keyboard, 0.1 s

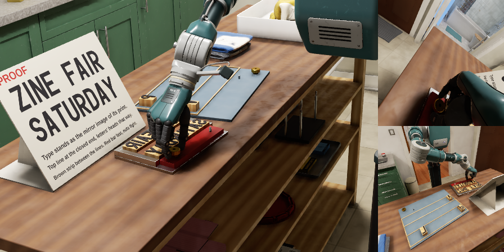R -61 624 1251, 0 100 0, -60 0 -80, 18, tips 15 23 124, 15 70 125, 6 43 74, -10 40 66, -21 39 59. Base. Camera 664, -2 41 91, 100 5 0

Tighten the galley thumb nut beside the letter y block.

> q4 x1
